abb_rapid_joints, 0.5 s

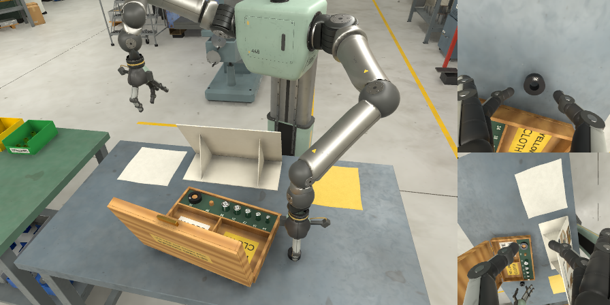R joints 133 50 -129 109 -78 24 -46, 499 -321 381, 0 0 -100, -99 -14 0, 49, tips 0 -34 145, 23 102 129, 0 33 147, -23 102 129. L joints 79 41 -112 73 -59 0 -31, 566 330 52, 0 0 -100, 91 41 0, 66, tips 0 43 145, 23 -99 133, 0 -41 147, -23 -101 131. Torso joints 910. Base. Camera 1169 538 919, -64 -47 -61, -55 83 -7
T_ROB_R: MoveAbsJ [133.3,50.3,-128.5,108.9,-78.3,23.5,-45.8], vmax, fine, tool0;
T_ROB_R: g_MoveTo 48.8;
T_ROB_R: Set_thumb [0.0,-34.0,144.7];
T_ROB_R: Set_index [23.0,102.4,129.4];
T_ROB_R: Set_middle [0.0,32.5,146.5];
T_ROB_R: Set_ring [-23.0,102.4,129.4];
T_ROB_L: MoveAbsJ [78.8,40.7,-112.3,73.4,-59.0,-0.2,-31.3], vmax, fine, tool0;
T_ROB_L: g_MoveTo 65.6;
T_ROB_L: Set_thumb [0.0,42.5,144.7];
T_ROB_L: Set_index [23.0,-98.7,132.6];
T_ROB_L: Set_middle [0.0,-40.8,146.5];
T_ROB_L: Set_ring [-23.0,-100.7,130.9];
Set_torso [909.7];
Set_base [0.0,0.0,0.0];

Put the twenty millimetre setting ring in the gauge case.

T_ROB_R: MoveAbsJ [133.3,50.3,-128.5,108.9,-78.4,23.5,-45.8], vmax, fine, tool0;
T_ROB_R: g_MoveTo 49.0;
T_ROB_R: Set_thumb [0.0,-34.1,144.7];
T_ROB_R: Set_index [23.0,102.4,129.5];
T_ROB_R: Set_middle [0.0,32.8,146.6];
T_ROB_R: Set_ring [-23.0,102.4,129.5];
T_ROB_L: MoveAbsJ [75.9,38.0,-112.9,68.6,-56.7,0.0,-32.6], vmax, fine, tool0;
T_ROB_L: g_MoveTo 55.5;
T_ROB_L: Set_thumb [0.0,39.3,144.8];
T_ROB_L: Set_index [23.0,-101.3,130.0];
T_ROB_L: Set_middle [0.0,-36.8,146.1];
T_ROB_L: Set_ring [-23.0,-101.5,129.9];
Set_base [0.1,-0.1,0.0];
